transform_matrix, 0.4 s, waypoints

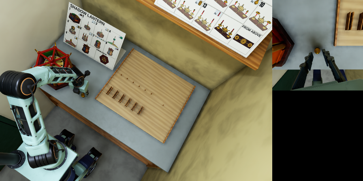R 409 119 59, -1 0 -100, 25 -97 0, 40. Base. Camera 156 -275 1321, 34 9 -93, 53 -84 12
matrix: 0.967 0.253 -0.009 0.409 0.253 -0.967 0.001 0.119 -0.009 -0.004 -1.000 0.059; gripper: 0.040
base: 0.000 0.000 0.000

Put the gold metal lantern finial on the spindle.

matrix: 0.967 0.255 -0.008 0.410 0.255 -0.967 0.004 0.120 -0.007 -0.006 -1.000 0.023
